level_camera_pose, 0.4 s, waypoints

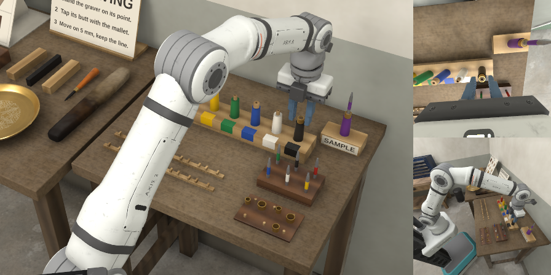R 205 934 1082, 0 100 0, 87 0 -49, 27. Base. Camera 1039, 0 68 74, 100 1 0
R551734520500600500587500451027 B500500500

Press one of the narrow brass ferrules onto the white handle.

R541726505500600500575500434024 B499500500
